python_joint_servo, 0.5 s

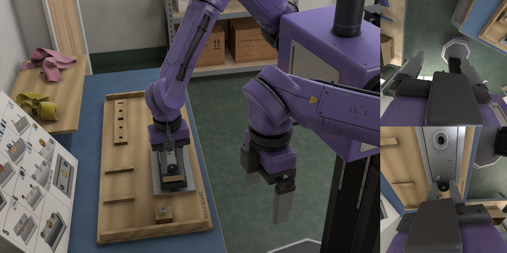R joints 144 -12 20 102 9 -47 134, 473 -72 92, 0 0 -100, -99 10 0, 29. L joints 154 66 46 120 -24 -116 84, 401 286 269, 0 0 -100, 0 -100 0, 94. Torso joints 730. Base. Camera 707 806 837, -26 -78 -57, -94 35 -5
right.servo_j([2.515, -0.216, 0.348, 1.783, 0.159, -0.817, 2.333])
right.gripper.move(0.029)
left.servo_j([2.690, 1.159, 0.807, 2.091, -0.421, -2.020, 1.460])
left.gripper.move(0.094)
torso.move(0.730)
base.move(0.000, 0.000, 0.000)

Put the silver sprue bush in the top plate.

right.servo_j([2.523, -0.213, 0.352, 1.778, 0.163, -0.834, 2.335])
right.gripper.move(0.038)
